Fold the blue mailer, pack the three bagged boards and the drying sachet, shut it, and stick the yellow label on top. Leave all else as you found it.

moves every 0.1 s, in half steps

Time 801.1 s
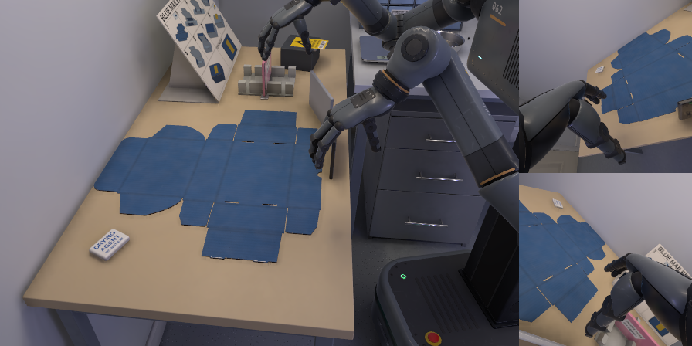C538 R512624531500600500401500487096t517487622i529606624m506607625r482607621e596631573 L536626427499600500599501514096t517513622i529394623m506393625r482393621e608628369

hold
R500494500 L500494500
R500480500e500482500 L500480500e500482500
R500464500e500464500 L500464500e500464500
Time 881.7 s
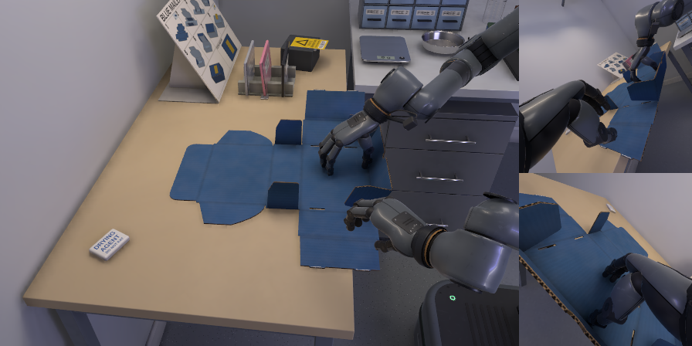C538 R546669468499600499401498485073t517500623i527590625m506590624r483592621e638630532 L547651394468583546547556432037t517480623i526426625m506427625r485427621e657634348

L534548473524502517500
L523550485523492516500
L515552493523484516500
L504558501518482513500
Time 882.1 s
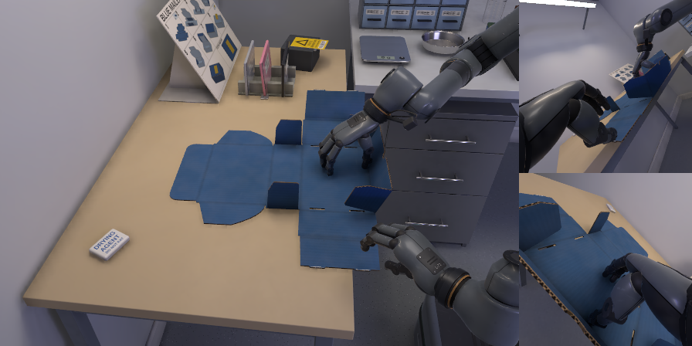C538 R546669468498600499401498485073t517500623i527590625m506590624r483592621e638630532 L552661391454569556543573447037t517480623i526426625m506427625r485427621e668638358

L495566507511486508500
Ri500501500 L480558518507492505500
L462536532
L456518535
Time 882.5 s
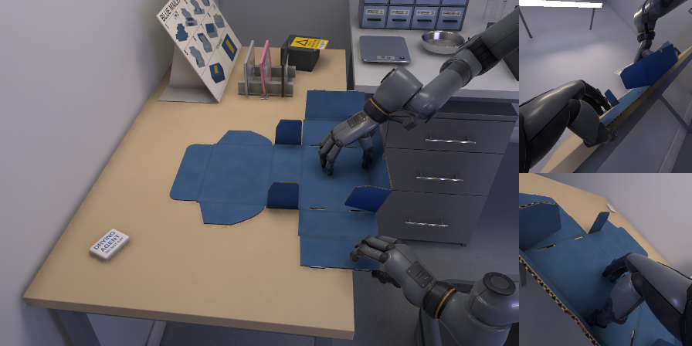C538 R546669468498600499401498485073t517500623i528591625m506590624r483592621e638630532 L547671396449564557543577452037t517480623i526426625m506427625r485427621e666642366

L462506529
L474500519
Rm500502501 L486500510
hold
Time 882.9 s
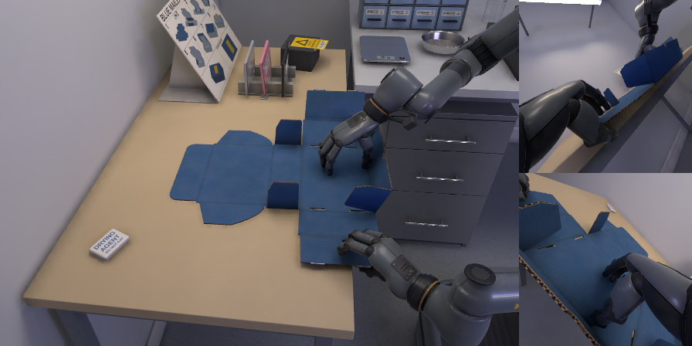C538 R546669468499600499401498485073t517500623i528591625m506590624r483592621e638630532 L543671399449565557543576452037t517480623i526426625m506427625r485427621e661643367

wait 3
L499502502
L500500503t500499501
hold
hold
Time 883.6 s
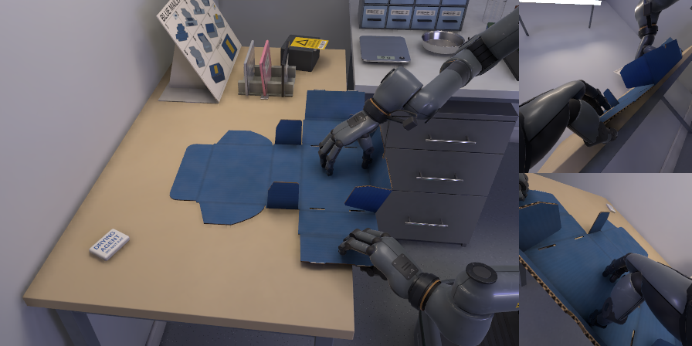C538 R546669468499600499401498485073t517500623i528591625m506590624r483592621e638630532 L543670399449565557543576452037t517480624i526426625m506427625r485427621e662643367

hold
hold
L497500500t500498499i500505500m500505500r500505500
L500498500
L502496497i499505500m500505500r500505500
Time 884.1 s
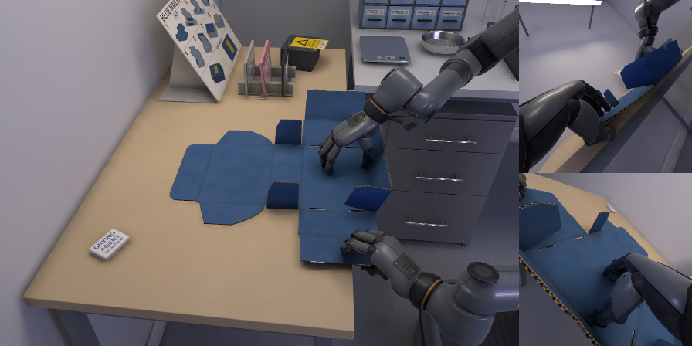C538 R546669468499600499401498485073t517500623i528591625m506590624r483592621e638630532 L544670399449565557543576452030t517478623i526431625m506431625r485431621e662642367

L503494495i499505500m500505500r500505500
L505492496500502500500t500501500i499505500m500505500r500505500
L505494496i499506500m500505500r500505500
L505494496i499506500m500505500r500505500
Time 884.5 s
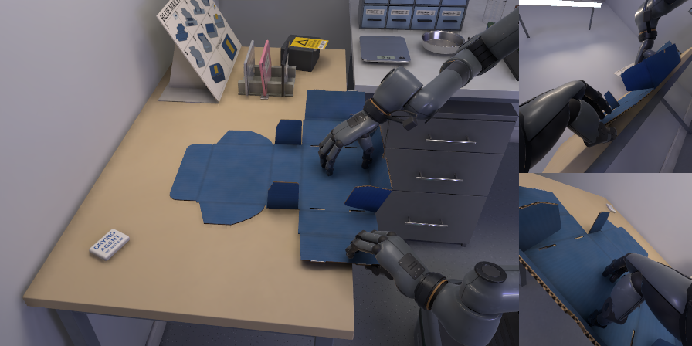C538 R546669468499600499401498485073t517500623i528591625m506590624r483592621e638630532 L546668398449565557543576452025t517479623i525437625m506437625r486437621e664642366

L505492496i499506500m500505500r500505500
L505492496i499506500m500505500r500505500
L502490497500502497500i499506500m500505500r500506500
L500486500498504496500i499506500m500505500r500506500
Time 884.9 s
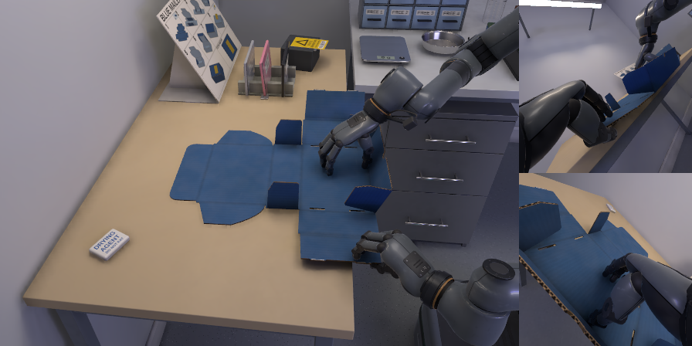C538 R546669468499600499401498485073t517500623i528591625m506590624r483592621e638630532 L547665397450565557543576451019t517479623i524444625m506443625r487444621e666641365

L498482503497506498500i500505499m500505500r501506500
L498478506495508497500t500495500m500501500r501506500
L496472509493510495500t501484497i499507497m500502498
L495466514490514493500t502473493i499512495m500505497
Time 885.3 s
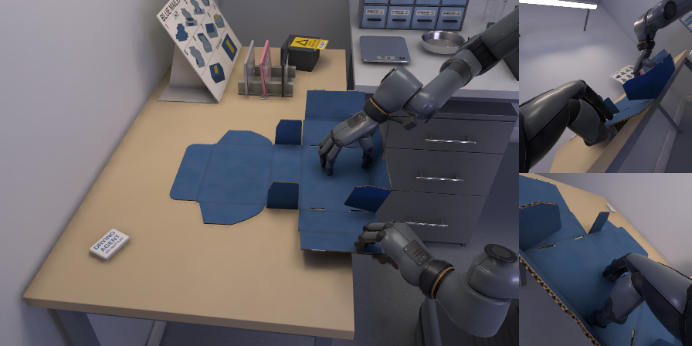C538 R546669468499600499401499485073t518501623i528591625m506590624r483592621e638630532 L548660398456569558541573445009t517475623i524452623m506447624r487448622e665640361

L494460518487518491500t503466488i499515492m500507496r501507497
L493458524483522490500
L493458530480524493500t504469488i499509497m500508497
L494458533479526495500i499507498
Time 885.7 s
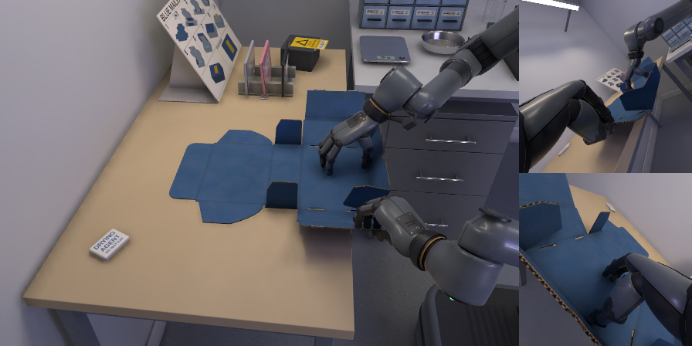C538 R546669468499600500401499485073t518501623i528591625m506590624r483592621e638630532 L548651403467577554533563430000t516471623i523459621m506451622r487446623e658637353

L494460535476528495500m500506498
L495464538474528499500t505468487i499507495r501508496
L495468541473526500500i499508495
L496472544473524500500r500506498
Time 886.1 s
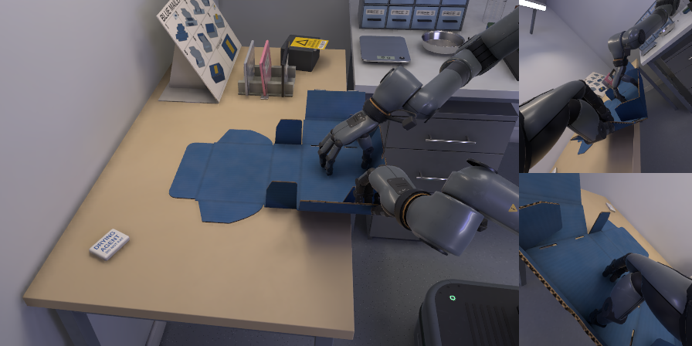C538 R546669468499600500401499485073t518502623i528591625m506591624r483592621e638630532 L549643410476587544517548414000t516470623i523458621m506453622r487449621e646632346

L496474546472522502500i499510495r500504498
L499476553472520502500i499511494
L498480560469516502500t505471488
L497486562467514501500
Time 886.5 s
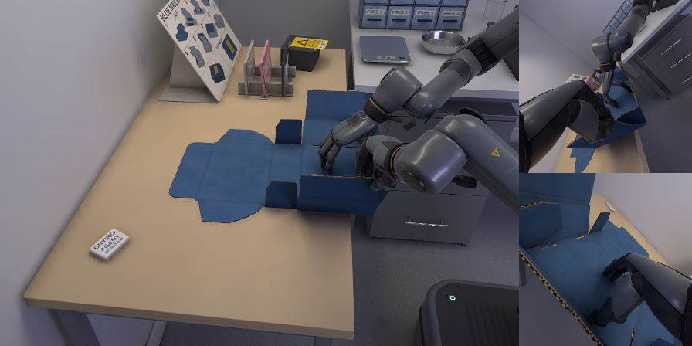C538 R546669468499600500401499486073t518502624i528591625m506591624r483592621e638630532 L550638419479593529504530405000t516469622i523457622m506453622r487450620e632627344

L496494556466514500500i499513493r500501500
L496508534466510500500
L491522509467504501500i499514492
L490540493470500501500
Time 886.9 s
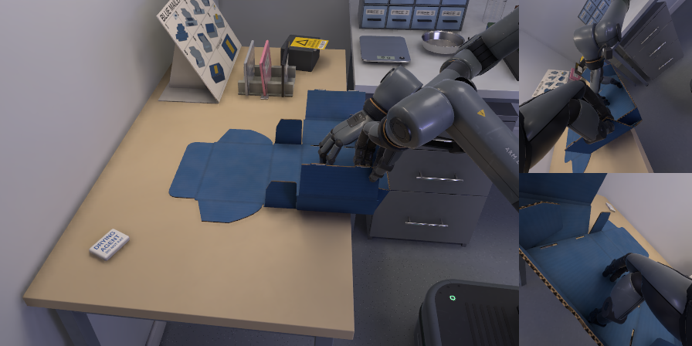C538 R546669468499600499401499485072t518502624i528591625m506592624r483592621e638630532 L551638425479598506497505400000t517468622i523456622m506453622r487450621e620621344

L489554485474498499500
R501528506 L489552487481496499500
L492538494488496499500i499516491
L493522500
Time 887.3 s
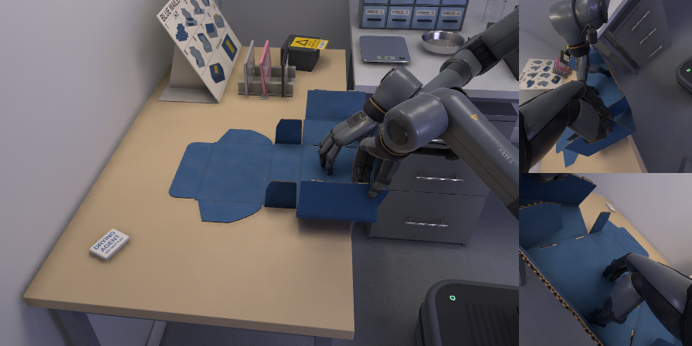C538 R546669468499600500401499486072t518502624i528591625m506591624r483592621e638630532 L550647422479597490500489401000t516468622i523456622m506452623r487448621e619620344

L492512501498500499500
hold
hold
L493502500502500497500t504479493i499512493m500504498
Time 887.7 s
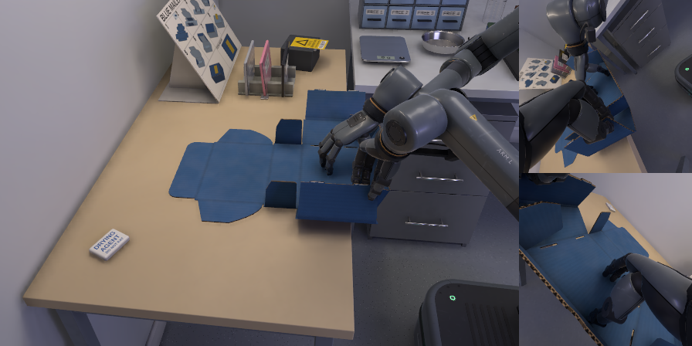C538 R546669468499600500401499486072t518502624i528591625m506591624r483592621e638630532 L550647422479597489500489401000t516468622i523456622m506452623r487448621e618620344

L491498496505500496500t501492498i500504498m500501499r500501500
L490494490509500494500t500501500i500499500m500499500r500499500
L490488486513500492500t500501500i500499500m500498500r500498500
L490476480519496491500t500501500i500498500m500498500r500497500
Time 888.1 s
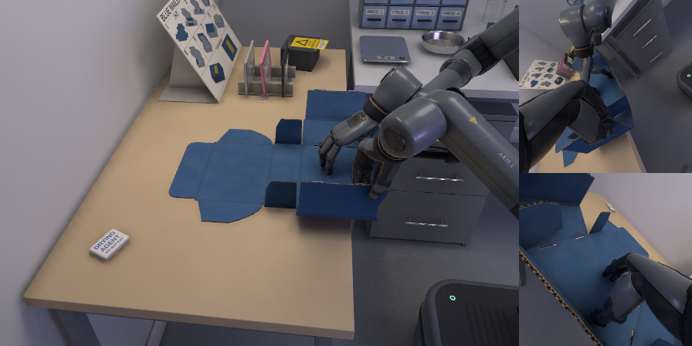C538 R546669468499600499401499485073t518502624i528591625m506591624r483592621e638630532 L550644419483599497499496400002t516471623i523454623m506450622r487447621e619620343

L489462477523492489500t500502500i500498500m500497500r500497500
L488440482521484488500t500505500i501491501m500492501r499493500
L481428492517480487500t500510500i502484501m500484501r499488500
L460446511507486490500t500512501i502481502r499484500
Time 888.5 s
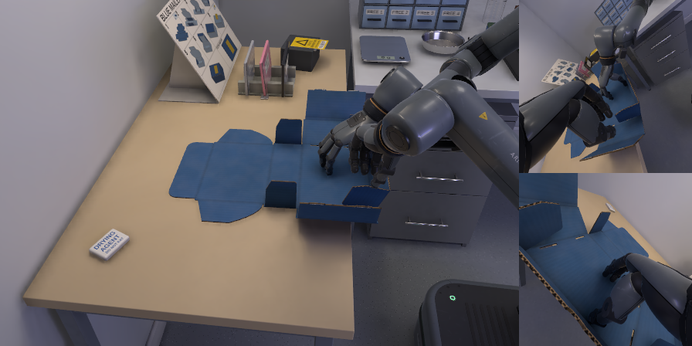C538 R546669468499600500401499485073t518502624i528591625m506591624r483592621e638630532 L547631416490599509511510401021t516478623i525442623m506439623r486437621e620619342

L436478528500498493500t500507500i502482501m500485501
L415502540496506495500t500502500r499492500
L406516546495510497500t501498500
L402520548494512498500t501497500i500498500
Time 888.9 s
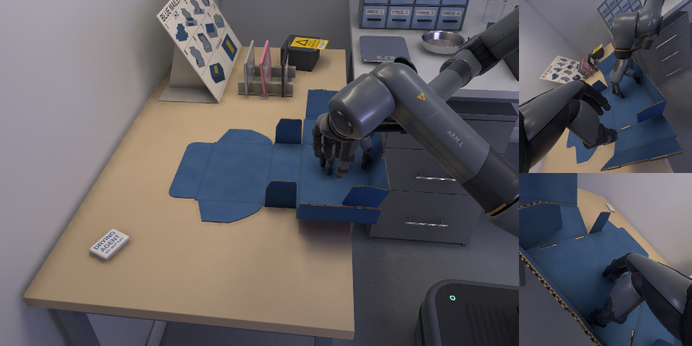C538 R546669468498600499401498485073t518502624i528591625m506591624r483592621e638630532 L530631425495600507507507400038t517482623i526428624m506427624r485427621e604614352

L405524547493514500500
L410538544493516500500
L416550538493518500500
L435550529493516500500
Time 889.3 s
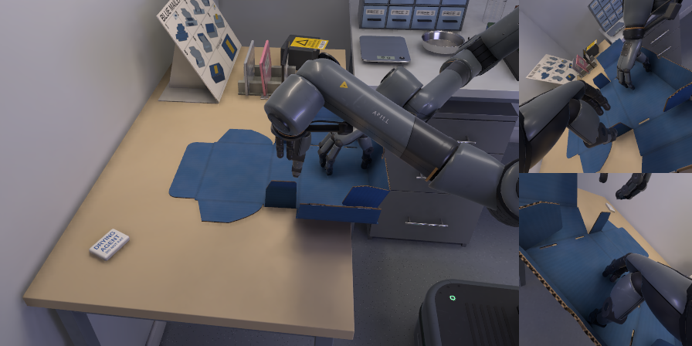C538 R546669468499600499401498485073t518501624i528591625m506591624r483592621e638630532 L512639433498600502494502400036t517480623i526427624m506427624r485427621e588606370

L454542519494512501500
L476526510
L490510503
hold
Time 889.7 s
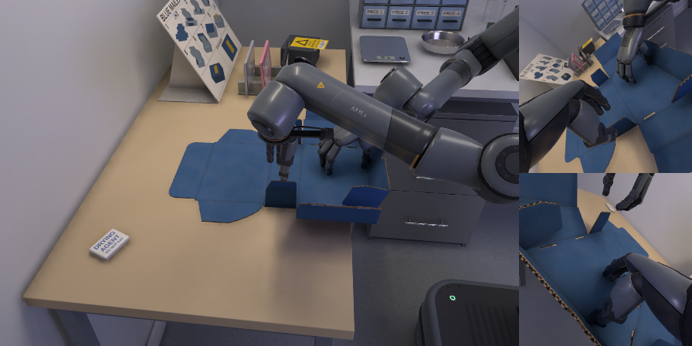C538 R546669468498600499401498485073t518501624i528591625m506591624r483592621e638630532 L508643435497600500490500400036t517480623i526427624m506427624r485427621e584602378

hold
hold
hold
L494514501
L493528503500502500500
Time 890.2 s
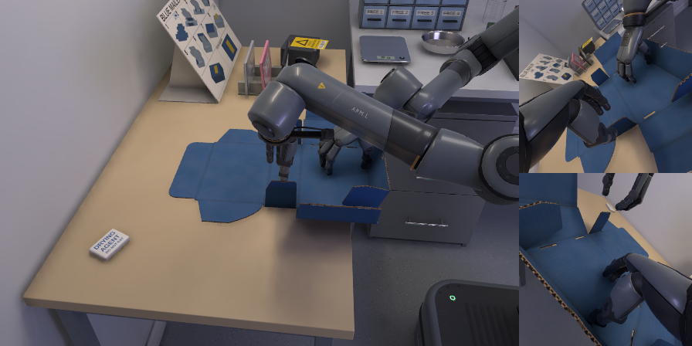C538 R546669468499600499401498485073t518502624i528591625m506591624r483592621e638630532 L508643435497600500491500400036t517480623i526427624m506427624r485427621e584602378

L494542505
L493550507500502500500
L492546504
L493534503498502499500
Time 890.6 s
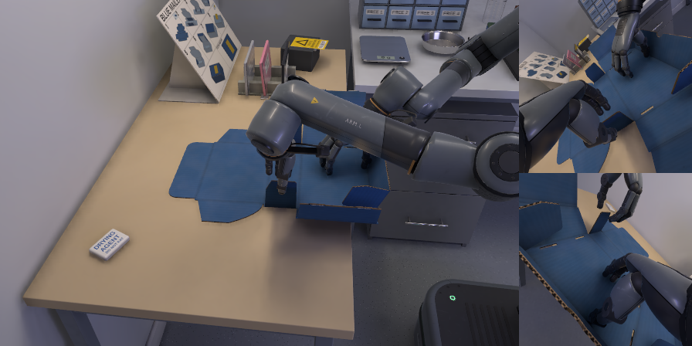C538 R546669468499600499401498485073t518501624i528591625m506591624r483592621e638630532 L507653436497600500489500401036t517480623i526427624m506427624r485427621e584603381

L495518504
L496508502500500500500
hold
hold
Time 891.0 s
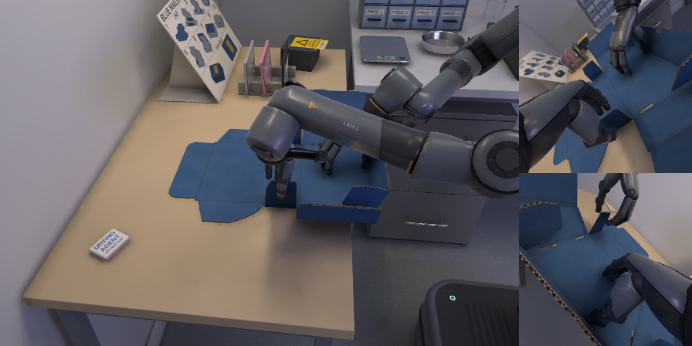C538 R546669468499600499401498485073t518502624i528591625m506591624r483592621e638630532 L507655436497600500489500401036t517480623i526427624m506427624r485427621e584603382

Lt500498500i500502500m500502500r500504500
L496502502t500496500i500504500m500504500r501506500
Lm500504500
Lt500497500i500504500m500504500r501506500
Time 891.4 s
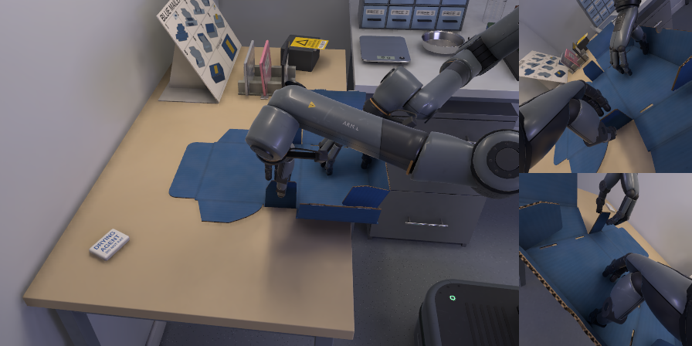C538 R546669468499600499401498485073t518501624i528591625m506591624r483592621e638630532 L507655436497600500489500401030t517477623i526431624m506430624r486432621e584603382

Lt500497500i500504500m500504500r501506500
Li500504500m500504500r501506500
Lt500497500i500504500m500504500r501506499
Li500504500m500504500r501506499
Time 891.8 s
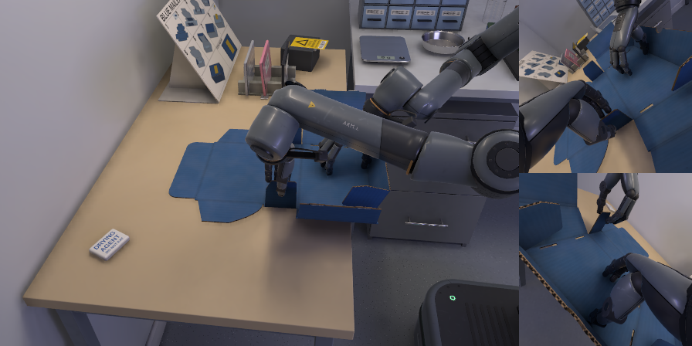C538 R546669468499600499401498485073t518501624i528591625m506591624r483592621e638630532 L507655436497600500489500401022t517474623i525435624m506435624r486439621e584603382

Lt500497500i500504500m500504500r501506500
Lt499497500i500504500m500504500
Lt499497500i500504500m500504500r500505500
Lt500497500i500504500m500504500r500504500
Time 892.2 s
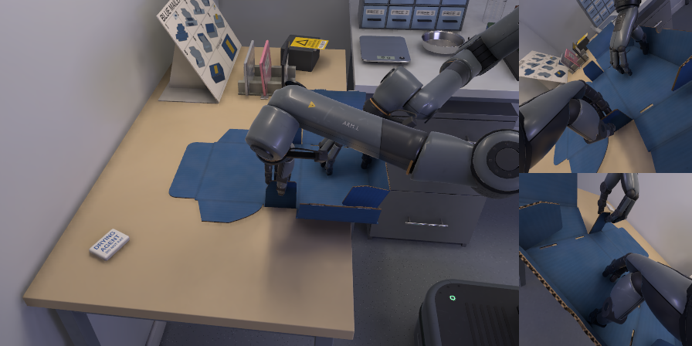C538 R546669468499600499401498485073t518501624i528591625m506591624r483592621e638630532 L507655436497600500489500401014t517470623i525440624m506440624r487445621e584603382

Lt500496500i500504500m500504500
Li500504500m500505500
Lt500496500i500505500m500505500
Lt500496500i500505500m500505500
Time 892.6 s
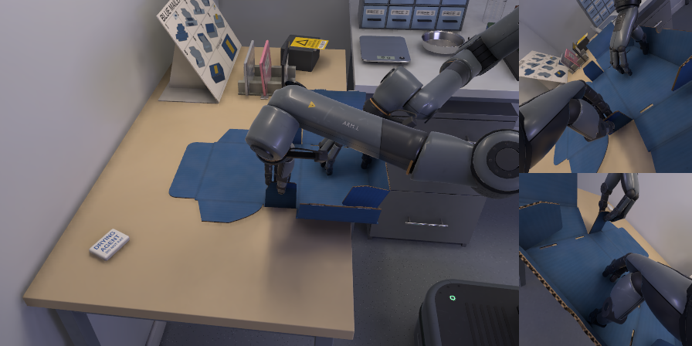C538 R546669468499600499401498485073t518501624i528591625m506591624r483592621e638630532 L507655436497600500489500401006t517467623i524444625m506445624r487448621e584603382

hold
Lt501496499i500503499m500501499r500503500
Lt502484494i499509496m500504497r500504500
Lt504472488i499515493m500507496
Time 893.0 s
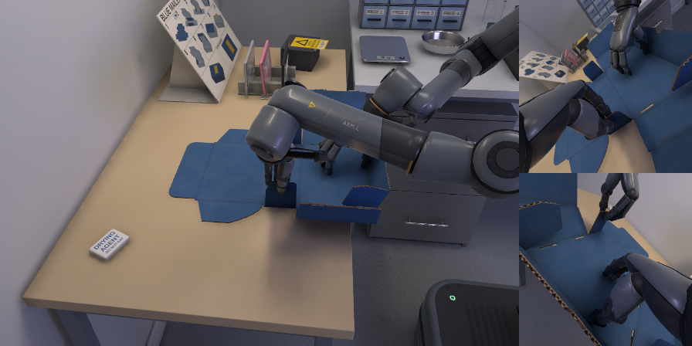C538 R546669468499600499401498485073t518501624i528591625m506591624r483592621e638630532 L507655436497600500489500401000t517465623i524448624m506448624r487449622e584603382

Lt504470486i499516492m500508496r501507497
Lt504470486i499517492m500509496r501508496
L497504500
hold
L496506499
hold
L496506502
hold
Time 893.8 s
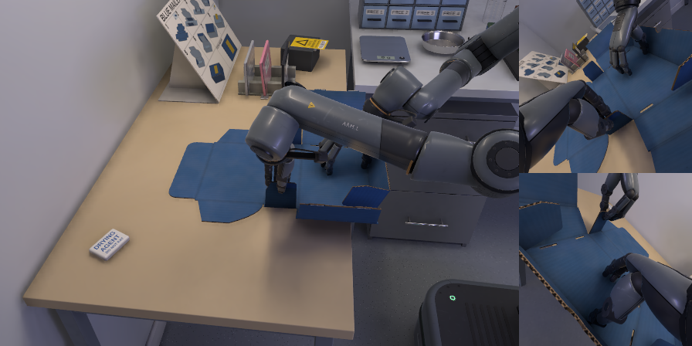C538 R546669468499600499401499485073t518502624i528591625m506591624r483592621e638630532 L507655436497600500488500401000t516463623i524450624m506449624r487450622e584603383

L497508500
hold
L498508499500500500500
L503506500500500510500
L510504497502498521500
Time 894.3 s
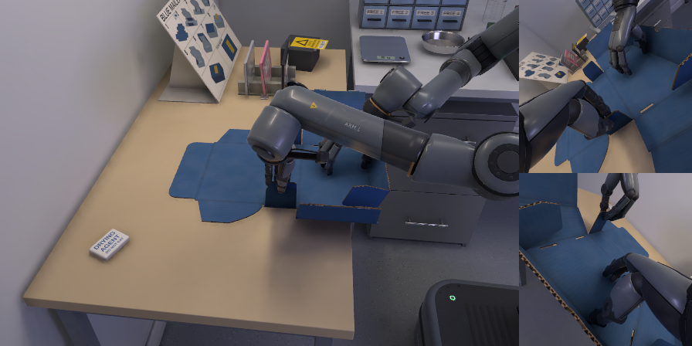C538 R546669468499600499401499485073t518501623i528591625m506591624r483592621e638630532 L507655436493600500488500401000t516463623i524450624m506449624r487450622e585605380

L518502496505498528500
L522500496504500532500
L526502499503500537500
L527504497503500537500
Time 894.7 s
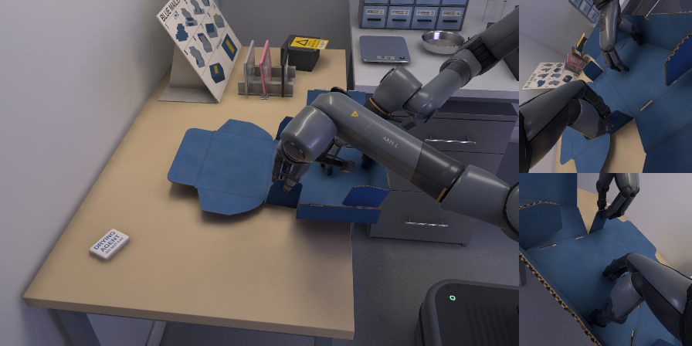C538 R546669468499600499401499485073t518501623i528591625m506591624r483592621e638630532 L511654436469595503488500401000t516463623i524450624m506449624r487450622e595615367

L527506497504500535500
L527508497504500535500
L527510497505500538500
L528514498505500538500
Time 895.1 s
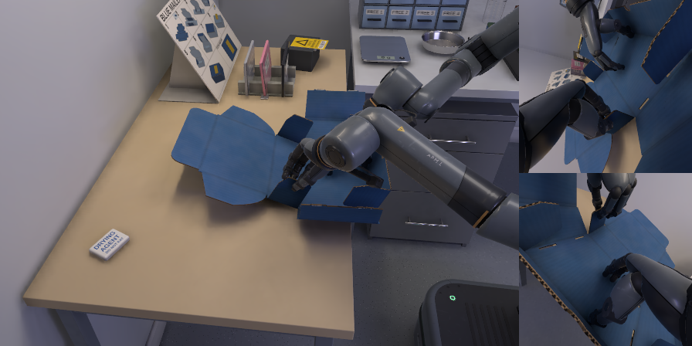C538 R546669468499600499401499485073t518501623i528591625m506590624r483592621e638630532 L516653435445583506489500401000t516463623i524450624m506449624r487450622e608623358

L528516498504500535500
L527518497502500531500
L528520498503500524500
L531522498501500516500
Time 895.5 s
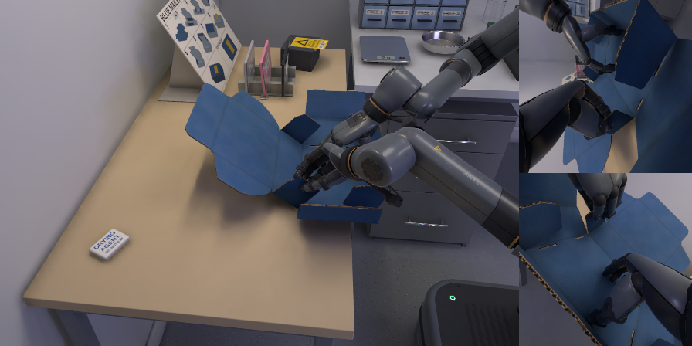C538 R546669468499600499401499485073t518501623i528591625m506591624r483592621e638630532 L521654434427568509489500401000t516463623i524450624m506449624r487450621e621629353

L528526498500500503500t506470485i499516492
L528528498499500494500
L527530497498500489500
L521532498498500486500
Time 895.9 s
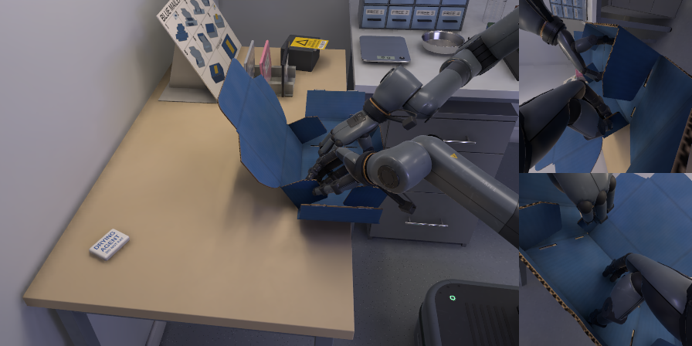C538 R546669468499600499401499485073t518501623i528591625m506591624r483592621e638630532 L526656434425566509488500401000t515464623i524450624m506450624r487450621e626630351

L517532497499498487500
L515534496500498490500
L512536497t509469485i499515493m500506497
L510534497499498492500
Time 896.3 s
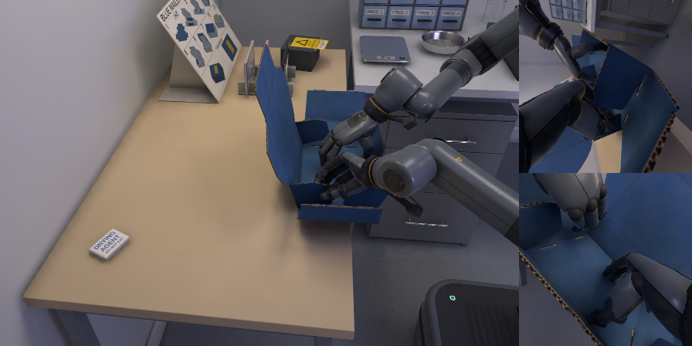C538 R546669468499600499401499485073t518502623i528591625m506591624r483592621e638630532 L531660434428569509488500401000t514464623i524450624m506450623r487450621e628630350

L507532497
L502528497
L500522497500498493500
hold
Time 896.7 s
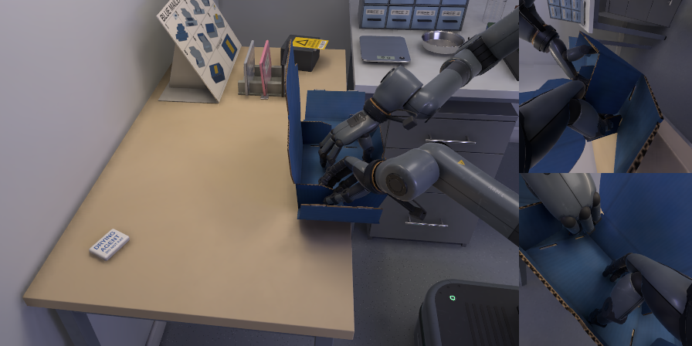C538 R546669468499600499401499485073t518502623i528591625m506591624r483592621e638630532 L533662433430570508488499401000t515464623i524450624m506450623r487450621e629631350

hold
R498506506t499504500i500496499m500497500r500497500
R494480508t499509500i499493500m500495500
R489442509499498502500t500514500i499491500m500493500e484480516
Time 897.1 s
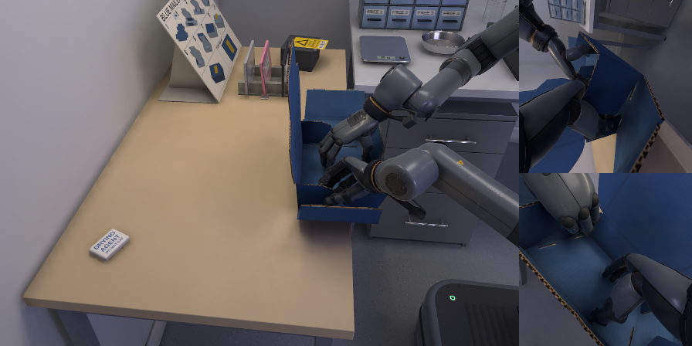C538 R546668469500600500401500485065t517506624i527587625m506589624r484590621e637630533 L532662434430571508488499401000t516463623i524450624m506450623r487451621e629631350

R489414509499494502500t500499500i500502500m500500501
R496420519498486503500m500502500
R500456520
R500488510500496500500 L498512499
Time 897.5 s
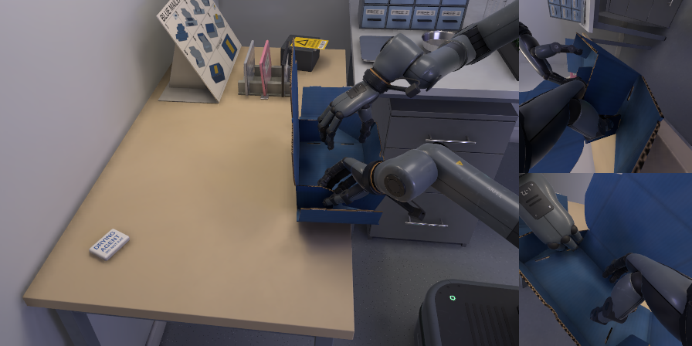C538 R545652472498600498402497479066t517506624i527588625m506588624r484589621e635625538 L532663433430571508488499401000t516463623i524450624m506450623r487451621e629631350

hold
L498512496501500496500t509469485i499516492m500506498
R498504499500500500500
hold
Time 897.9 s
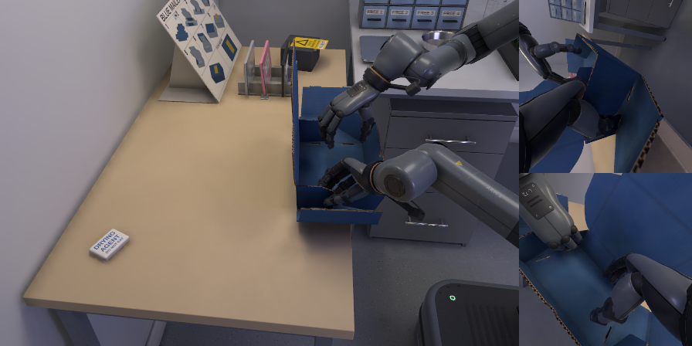C538 R545652472498600498402497478067t517505624i527589625m506589624r484589621e635624538 L532663433430571508488500401000t516463623i524450624m506450623r487451621e629631350

R497502500
hold
R498502499 L498502499500500500500
hold
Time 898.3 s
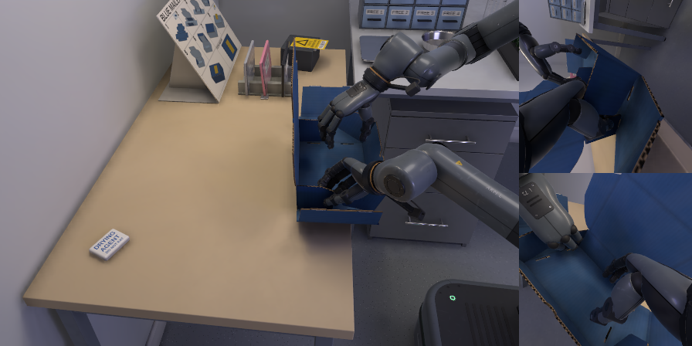C538 R545652472498600498402497478067t517505624i527589625m506589624r484589621e635624538 L532662433430571508488499401000t517463623i524449624m506450624r487451621e629631350

hold
hold
hold
R497508490501506498500 L501510498501498496500
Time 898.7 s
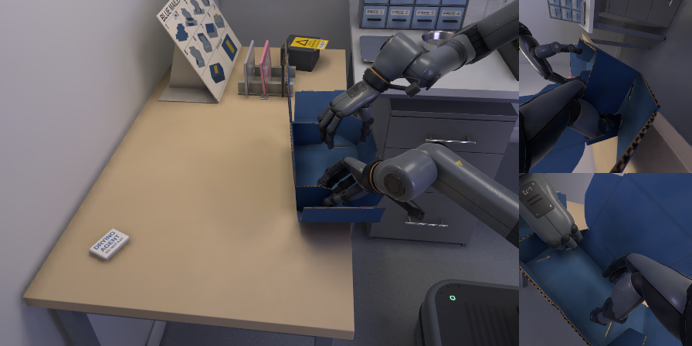C538 R545653472498600498402497478067t517505624i527589625m506589624r484589621e635624538 L532662433430571508488499401000t517463623i524449625m506450624r487451621e629630350

R494510484503510500500 L502516497502498494500
R499486502500496503500 L502516494
R503458530497480508500
R508450550496470509500
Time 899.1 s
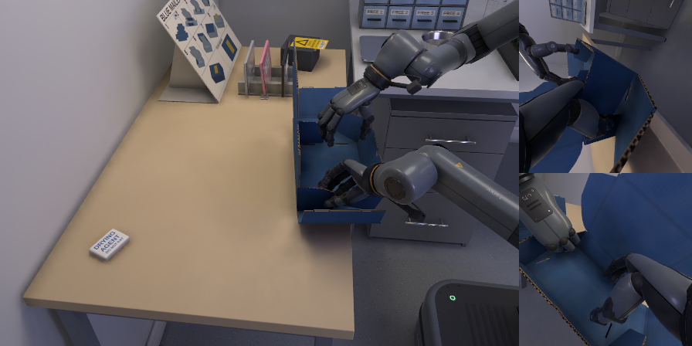C538 R545651472497600499403496477067t517505624i527589625m506589624r484589621e636623540 L532663433431572508488500401000t517463623i524449625m506450624r487451621e629630350

R510454559496466509500
R511456560496464509500
R511456557496464509500
R509458556496464509500
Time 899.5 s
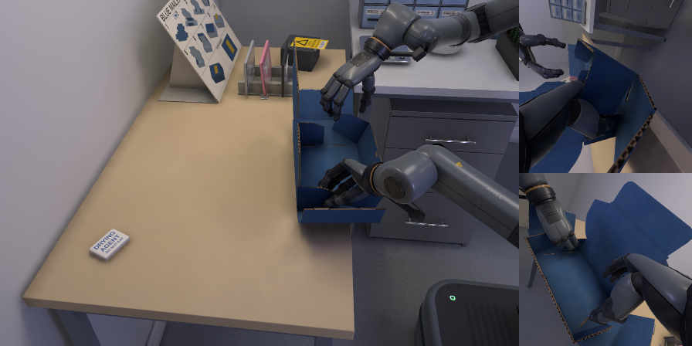C538 R547639486489599493414487451067t517505624i527589625m506589624r484589621e644615553 L532663433431572508488500401000t517463623i524449625m506450624r487451621e629630350

R507462559493464510500
R505474562489466512500 Lt507470485i499518491
R502484563488470513500
R498490560487470515500
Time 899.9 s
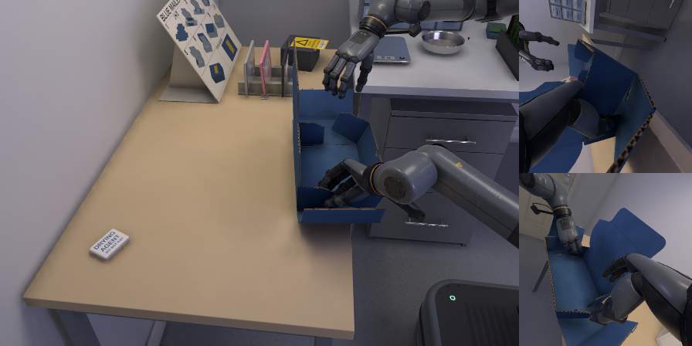C538 R549632499482597483431476432067t517505624i527589625m506589624r484589621e652606562 L532663433431572508488500401000t517463623i524449625m506450624r487451621e629630350

R496492561487470515500
R496494561487470515500
R497496562485470514500
R497496562484470516500
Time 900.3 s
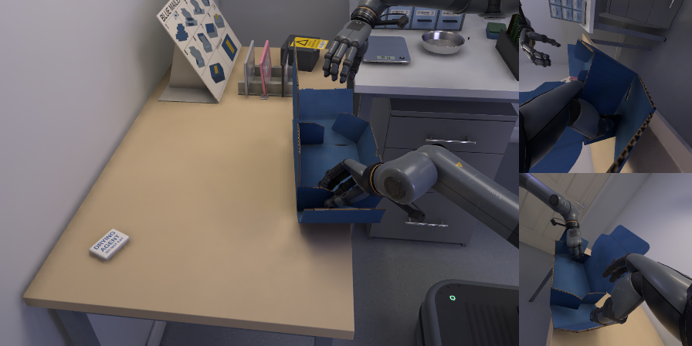C538 R548630512476592468451461422067t517505624i527589625m506589624r484589621e655606562 L532663433431572508488500401000t517463623i524449625m506450624r487451621e629630350

R496504564484470516500
R497528566485474514500
R496550571486478512500
R495570573486482510500
